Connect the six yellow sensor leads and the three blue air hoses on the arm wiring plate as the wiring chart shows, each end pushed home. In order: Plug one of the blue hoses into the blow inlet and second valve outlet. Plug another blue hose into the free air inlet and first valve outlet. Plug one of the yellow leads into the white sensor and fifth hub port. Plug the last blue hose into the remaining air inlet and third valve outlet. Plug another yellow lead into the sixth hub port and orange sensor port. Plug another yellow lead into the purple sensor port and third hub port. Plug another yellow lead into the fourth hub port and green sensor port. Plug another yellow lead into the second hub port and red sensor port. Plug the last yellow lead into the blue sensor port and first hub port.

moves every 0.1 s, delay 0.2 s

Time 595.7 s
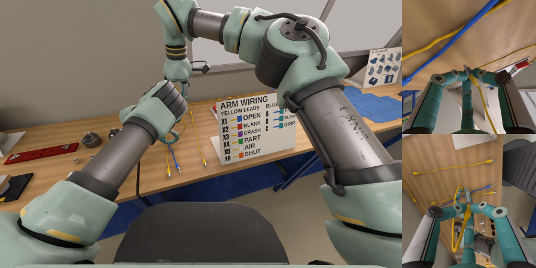C546 R483565361498600501457501410007t500487644i510506643m491506643e538516315 L472634369561576520468500595007t500515646i507493642m495492642e480548319 E500546

Lt500483491i487511490m513511490
Lt500494497i495504497m504504497
Lt500501500i501500500m499500500
Lt500502500i502499500m498499500
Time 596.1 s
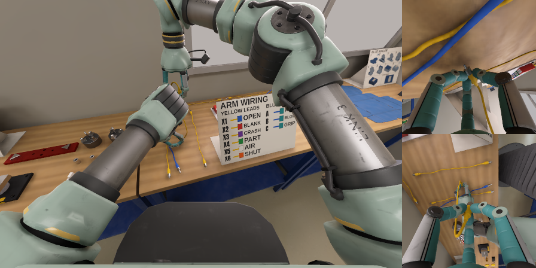C546 R483562361499600500456500410007t500487644i510506643m491506643e535515313 L475638369561576521468500595007t500516646i507492642m495492642e480549319 E500546

Lt500503500i503498500m497499500
Lt500503500i503498500m497498500
Lt500512500i513494503m484493503
Lt500510500i514495503m484494503
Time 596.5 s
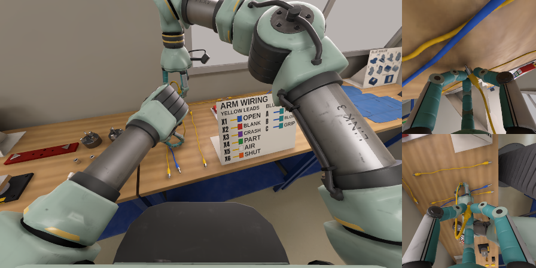C546 R483562361500600500456500410007t500487644i510506643m491506643e535515313 L475638369561576521468500595013t500519646i509491642m493491642e480549319 E500546

Li513496503m486496503
Lm492498502
Lt500501500i504498501
Ri471482473m527480475 Li504498501
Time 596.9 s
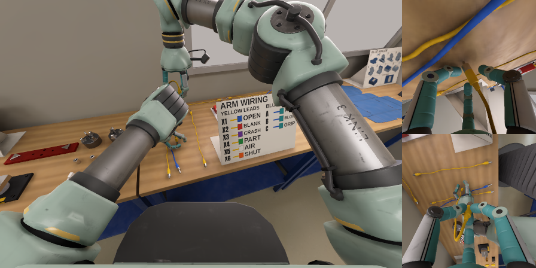C546 R483562361499600501456500410007t500487644i510506643m491506643e535515313 L475638369561576521468500595040t500530646i523486646m476485646e480549319 E500546

L499498499500501501500i504498501
L497496498500502504500i505498501e499497500
L494494498501504508500e499491500
L490490497501507512500i505499501e499483499
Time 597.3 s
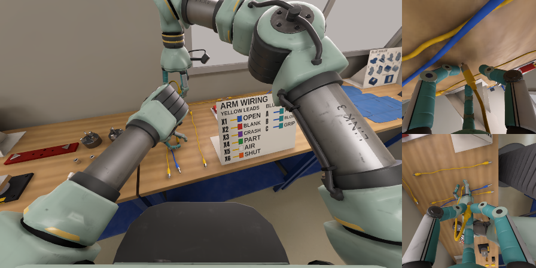C546 R483562361499600501456500410007t500487644i510505643m490505643e535515313 L474638369560577520469499595043t500530646i524485646m474485646e480549319 E500546

L487487497502509516500i504499501e500477498
L485486496502510517500i500500501e500475497
L486486496501510517500i498501500e500477497
L488488497501509514500e498482498
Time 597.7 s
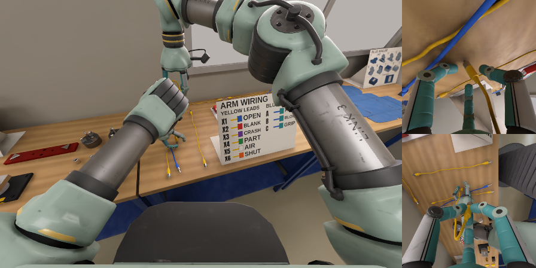C546 R483562361500600501456500410007t500487644i510505643m490505643e535515313 L471635369550585517477494597046t500530646i529484647m474485646e480542318 E500546

L492491498500507510500e497488499
L495494498500504506500
hold
hold
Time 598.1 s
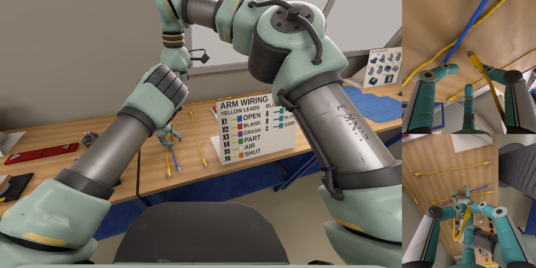C546 R483562361499600501456500410007t500487644i510505643m490505643e535515313 L467632368541590514486491599044t500530646i527485647m474485646e480536317 E500546

hold
hold
hold
hold
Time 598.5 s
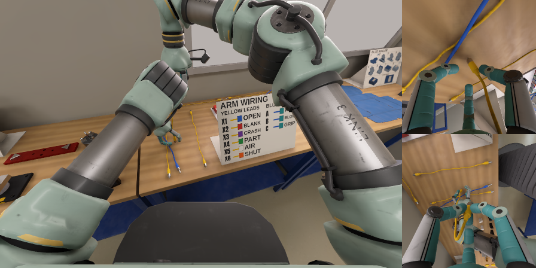C546 R483562361499600501456500410007t500487644i510505643m490505643e535515313 L467632368539591513487491599044t500530646i527485647m474485646e480535317 E500546

R501500497
hold
hold
hold
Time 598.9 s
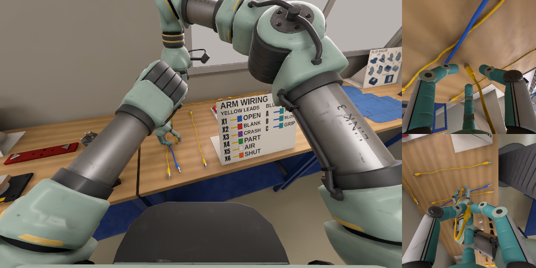C546 R483562361500600501456500410007t500487644i510505643m490505643e535515313 L467632368539591513487491599044t500530646i527485647m474485646e481535317 E500546

hold
L501501499499498500500
L501503500497495499500
L502506501495490497500
L503508502493487496500
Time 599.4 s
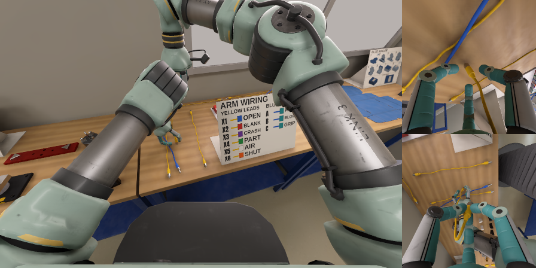C546 R483562360499600501456500410007t500487644i510505643m490505643e536515313 L467632368539591513486492599044t500530646i527485647m474485646e481536317 E500546

L503508501493487496500
L502506501494489497500
L502504500496493498500
hold
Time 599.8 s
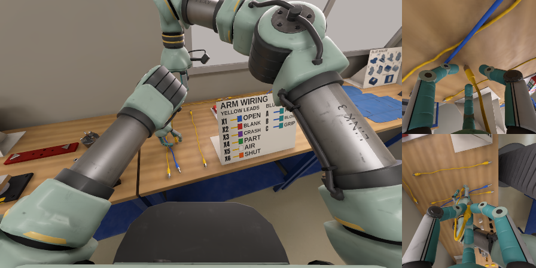C546 R483562360499600501456500410007t500487644i510505643m490505643e536515313 L468635369541590512473499596044t500530646i527485647m474485646e480539318 E500546

hold
Lt500497500i496502500m503502500
Lt500489500i489506500m510506500
hold
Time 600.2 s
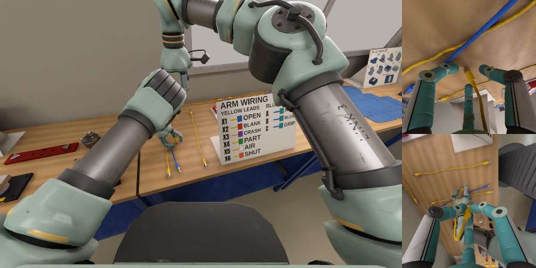C546 R483562360499600501456500410007t500487644i510505643m490505643e536515313 L468636369542590511469502595044t500530646i527485647m474485646e479540318 E500546

Lt500493498i490506496m509506497
Lt500498500i497502499m502501500
Lt500493498i490505496m509505496
Lt500483492i479512488m520512488
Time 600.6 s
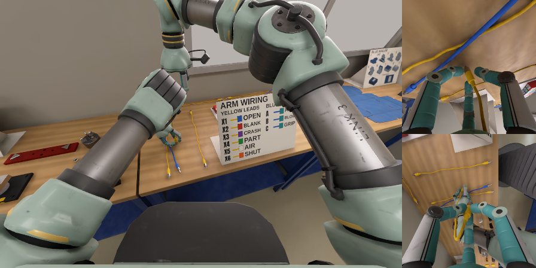C546 R483562360499600501456500410007t500487644i510505643m490505643e536515313 L468636369542590511469502595020t500519645i515491645m485491645e479540318 E500546

Lt500499500i499501500m502501500
Lt500504503i507496504m494497504
Lt500504503i509495504m493496504
Lt500503502i506496503
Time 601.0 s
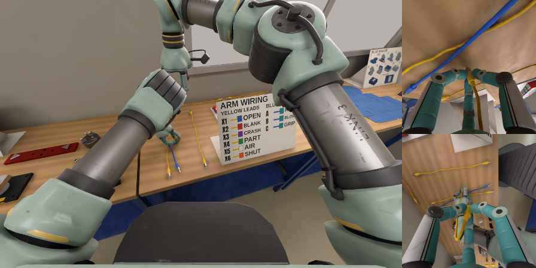C546 R483562360499600501456500410007t500487644i510505643m490505643e536515313 L468636369542590511469502595014t500517646i512493645m488492645e479540318 E500546

Lt500501500i502499500m498499500
Lt500500499i499500500
Lt500499499m501501499
hold
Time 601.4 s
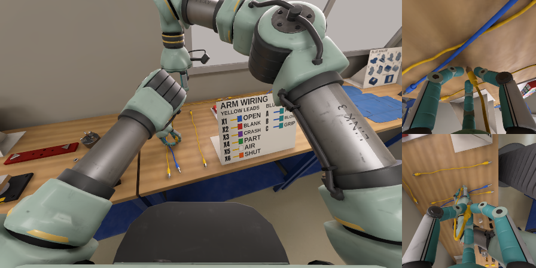C546 R483562360499600501456500410007t500487644i510505643m490505643e536515313 L468636369542590511469502595023t500519647i517490647m483490647e479540318 E500546

hold
Lt500498500i498501499m502501500
Lt500495498i492505496m506504497
Lt500498500i499501499m501501500
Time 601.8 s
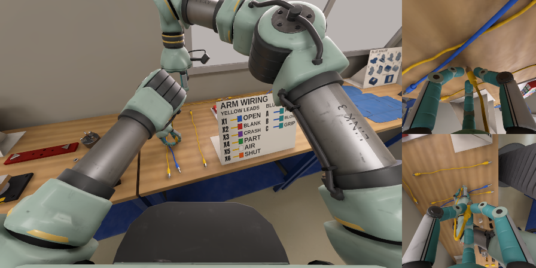C546 R483562360499600501456500410007t500487644i510505643m490505643e536515313 L468636369542590511469502595020t500518646i516491647m484491646e479540318 E500546

Lt500495498i492505497m507504497
Lt500490496i488507494m512507494
Lt500495498i493504497m507504497
Lt500494497i493504496m508505496
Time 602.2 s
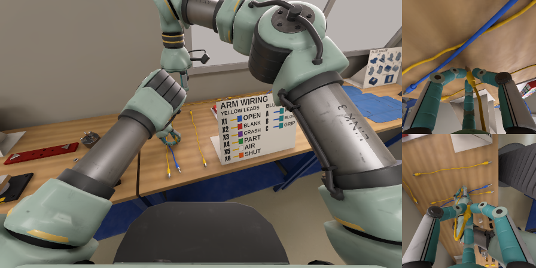C546 R483562360499600501456500410007t500487644i510505643m490505643e536515313 L468636369542590511469502595010t500514645i510494644m489493645e479540318 E500546

Lt500488493i487508491m515509490
Lt500486493i485509490m517510489
Lt500487493i485509490
Lt500484491i481511486m519513486
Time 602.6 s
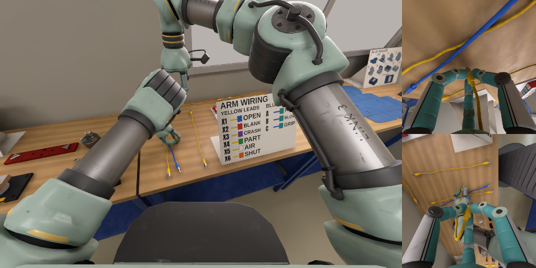C546 R483562360499600501456500410007t500487644i510505643m490505643e536515313 L468636369542590511469502595008t500514645i509495644m489493644e479540318 E500546

Ri471481473m527481476 Lt500482489i479512484m521514484
hold
hold
hold
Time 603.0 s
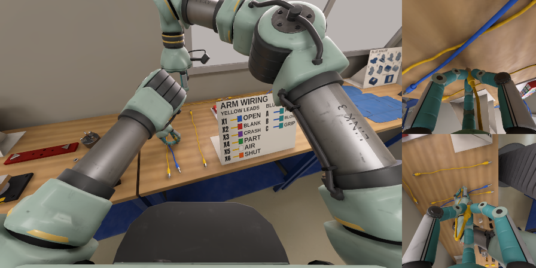C546 R483562360499600501456500410007t500487644i510505643m490505643e536515313 L468636369542590511469502595008t500513645i509495644m489493644e479540318 E500546

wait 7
Lm521515484
hold
hold
R504504497 L498495500
R507510496 L495491501
R512521493 L489485504
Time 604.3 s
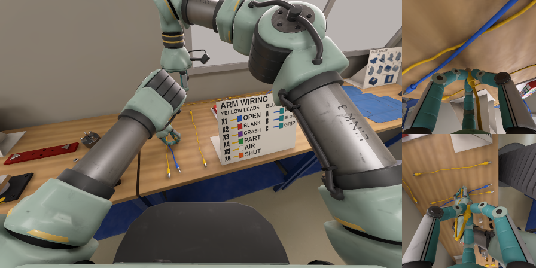C546 R483563360500600501456500410007t500487644i510505643m490505643e536515314 L468636369542590511469502595008t500513644i508495644m489494644e479540318 E500546

R517530490 L485479507500499500500
R522541487500500499500 L479473510
R525548485 L476468512
R525549485499500500500 L476467512
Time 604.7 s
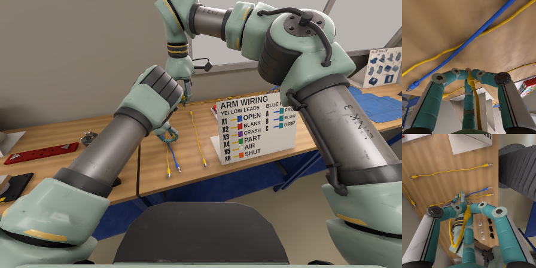C546 R487571358500600501456501410007t500487644i510505643m490505643e545518317 L464631371542590512469502595008t500513644i508495644m489494644e476537319 E500546

R523545486499500500500 L477469511
R518535488 L482476508
R513525491 L487482505
R508515494 L493489502
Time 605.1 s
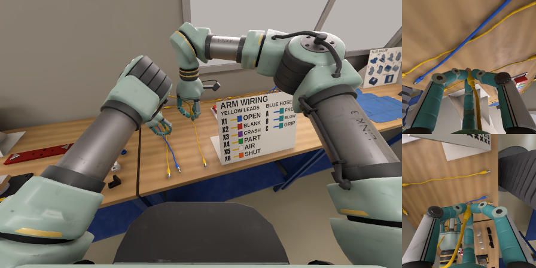C546 R494585354500600500456500410007t500487644i510505643m490505643e556526320 L456622375542590512468502595008t500513644i508495644m489494644e470533319 E500546

hold
Li480513485m521515483
hold
hold
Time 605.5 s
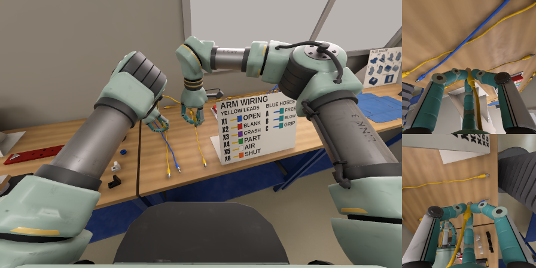C546 R496590353500600500456500410007t500487644i510505643m490505643e559528321 L455619376542590512468502595007t500513645i508495644m489494644e469532320 E500546

hold
hold
R500498499
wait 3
R497497501501500500500t500526483m526480477 L496493500
R495495503502499501500 L491487501501500501500
R490491507503499502500 L482476502501500503500
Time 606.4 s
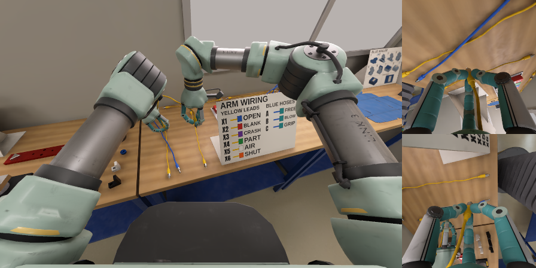C546 R496589354500600500456500410007t500487644i510505643m490505643e558528321 L455619376542590512468502595007t500513645i508495644m489494644e469532320 E500546

R485487510504499503500 L474466503502500504500
R479484514505498505500 L465454505502500506500
R475481517506498505500 L459447507502500507500e475476497
R473479520507498506500 L455442507502500507500i481513485m521516484
